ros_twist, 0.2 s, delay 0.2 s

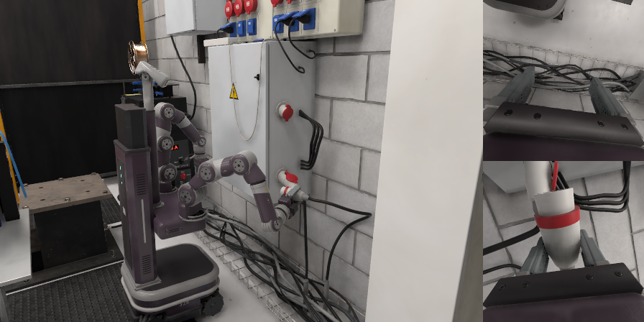R 481 -439 683, 90 35 27, -25 -10 96, 53. L 310 219 605, 2 0 -100, 0 100 0, 94. Camera -475 -1574 1271, 49 83 -28, 86 -51 -2

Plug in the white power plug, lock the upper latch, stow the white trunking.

right_twist: {linear: {x: 0.074, y: 0.080, z: 0.201}, angular: {x: 0.43, y: -0.14, z: -0.01}}
right_gripper: {position: 0.044}
left_twist: {linear: {x: 0.000, y: 0.000, z: 0.000}, angular: {x: 0.00, y: 0.00, z: 0.00}}
left_gripper: {position: 0.094}
